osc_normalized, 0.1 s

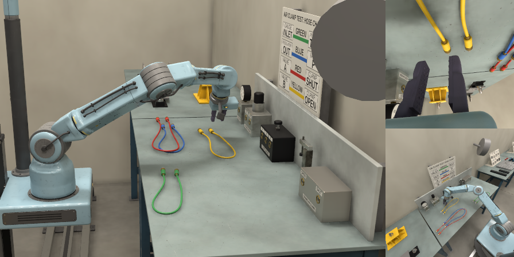R 651 230 942, -7 41 -91, -99 -16 1, 27. Base. Camera 247 -1733 1519, 15 94 -30, 99 -16 2

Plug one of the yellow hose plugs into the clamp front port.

[0.003, 0.003, -0.005, 0.000, 0.000, 0.000, 0.26, 0.000, 0.000, 0.000]
